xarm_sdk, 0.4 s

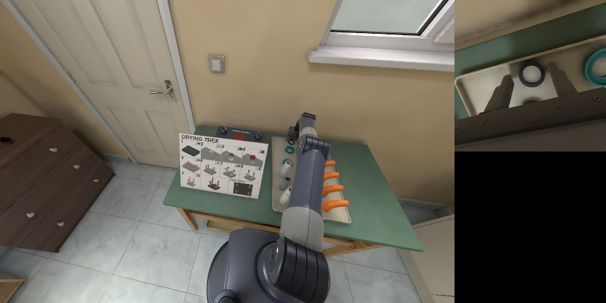R 789 -149 30, 26 0 -97, 1 -100 0, 58. Base. Head 10 51. Camera 18 166 769, 63 11 -77, 17 -99 0
arm.set_servo_cartesian([788.7, -148.7, 29.8, -179.9, -15.1, 0.3])
arm.set_gripper_position(450)
base.move(0.0, 0.0, 0.0)
head.move(9.7, 50.6)

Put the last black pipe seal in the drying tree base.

arm.set_servo_cartesian([789.4, -148.9, 23.1, -179.9, -15.2, 0.3])
base.move(0.0, 0.1, 0.0)
